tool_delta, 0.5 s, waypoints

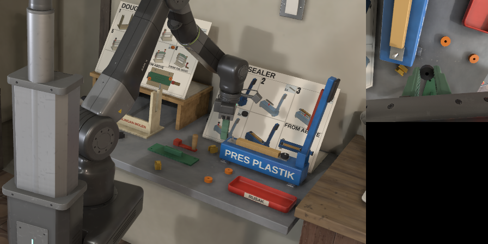R 209 751 1631, 0 100 1, -19 1 -98, 23. Base. Camera 866, 4 40 91, 100 -10 0

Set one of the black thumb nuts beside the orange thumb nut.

R484534576499500538489 B500500500
